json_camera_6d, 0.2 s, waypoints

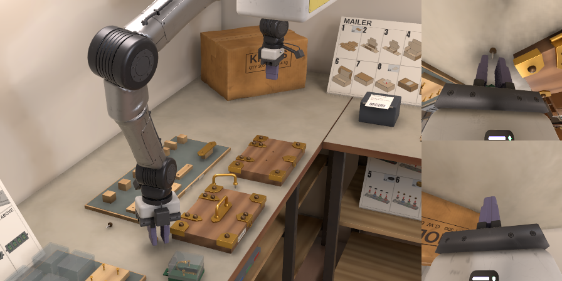R 210 -223 2104, 0 90 43, -41 39 -82, 0. L -123 225 1445, -1 91 42, 94 -13 30, 17. Base. Camera 1648, -1 -90 -43
{"right": {"position": [0.210, -0.223, 2.104], "rotation": [0.911, 0.176, -0.374, -0.413, 0.394, -0.821], "gripper": 0.000}, "left": {"position": [-0.123, 0.225, 1.445], "rotation": [-0.333, -0.397, 0.856, 0.943, -0.135, 0.304], "gripper": 0.017}, "base": [0.000, 0.000, 0.000]}

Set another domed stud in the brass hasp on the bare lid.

{"right": {"position": [0.210, -0.223, 2.104], "rotation": [0.911, 0.177, -0.374, -0.414, 0.394, -0.821], "gripper": 0.000}, "left": {"position": [-0.124, 0.228, 1.446], "rotation": [-0.333, -0.397, 0.856, 0.943, -0.134, 0.304], "gripper": 0.017}, "base": [0.000, 0.000, -0.001]}
